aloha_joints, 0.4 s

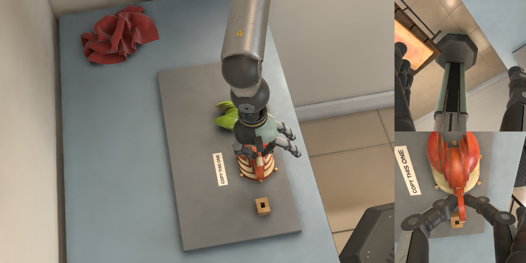R joints 18 97 -54 119 -57 -7 -22, 279 -476 95, -5 6 -100, -69 72 8, 4, tips 0 -11 145, 23 84 142, 0 10 146, -23 85 141. L joints 126 7 -107 95 -74 35 -93, 485 -19 403, 0 0 -100, 0 -100 0, 126, tips 0 76 145, 23 -74 147, 0 -74 147, -23 -74 147. Torso joints 853. Base. Camera 883 -119 1270, -41 -36 -84, -57 82 -8
[2.201, 0.123, -1.870, 1.661, -1.298, 0.603, -1.615, 1.00, 0.000, 0.076, 0.145, 0.023, -0.074, 0.147, 0.000, -0.074, 0.147, -0.023, -0.074, 0.147, 0.310, 1.694, -0.939, 2.084, -0.987, -0.117, -0.382, 0.03, 0.000, -0.011, 0.145, 0.023, 0.084, 0.142, 0.000, 0.010, 0.146, -0.023, 0.085, 0.141, 0.853, 0.000, 0.000, 0.000]

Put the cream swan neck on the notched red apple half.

[2.201, 0.123, -1.870, 1.660, -1.298, 0.603, -1.615, 1.00, 0.000, 0.076, 0.145, 0.023, -0.074, 0.147, 0.000, -0.074, 0.147, -0.023, -0.074, 0.147, 0.309, 1.692, -0.939, 2.084, -0.987, -0.118, -0.382, 0.03, 0.000, -0.012, 0.145, 0.023, 0.084, 0.142, 0.000, 0.011, 0.146, -0.023, 0.084, 0.141, 0.853, 0.000, 0.000, 0.000]
